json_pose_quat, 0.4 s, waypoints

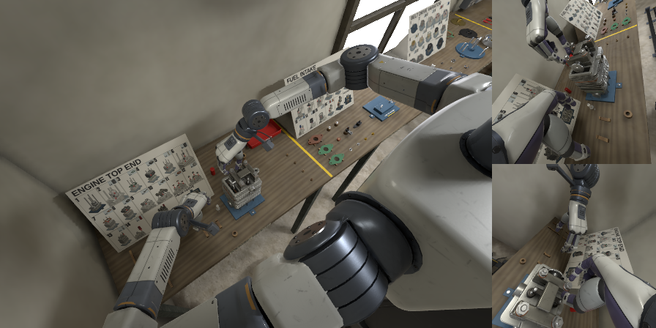R 485 131 225, 0 0 -100, 7 100 0, 13, tips 22 27 125, 21 66 125, 7 44 74, -10 40 66, -21 39 60. L 417 297 169, 0 0 -100, -67 74 0, 81, tips 15 2 124, 24 -95 125, 6 -95 125, -10 -40 66, -22 -39 59. Base. Camera 88 344 950, 44 -31 -84, -58 -82 0
{"right": {"position": [0.485, 0.131, 0.225], "rotation": [0.000, 0.035, 0.999, 0.002], "gripper": 0.013, "thumb": [0.022, 0.027, 0.125], "index": [0.021, 0.066, 0.125], "middle": [0.007, 0.044, 0.074], "ring": [-0.010, 0.040, 0.066], "little": [-0.021, 0.039, 0.060]}, "left": {"position": [0.417, 0.297, 0.169], "rotation": [0.001, -0.359, 0.933, 0.002], "gripper": 0.081, "thumb": [0.015, 0.002, 0.124], "index": [0.024, -0.095, 0.125], "middle": [0.006, -0.095, 0.125], "ring": [-0.010, -0.040, 0.066], "little": [-0.022, -0.039, 0.059]}, "base": [0.000, 0.000, 0.000]}

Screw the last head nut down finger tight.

{"right": {"gripper": 0.000, "thumb": [0.025, 0.060, 0.115], "index": [0.021, 0.047, 0.119], "ring": [-0.010, 0.040, 0.065]}, "left": {"gripper": 0.082, "thumb": [0.015, 0.002, 0.125], "ring": [-0.010, -0.040, 0.065], "little": [-0.021, -0.039, 0.060]}}
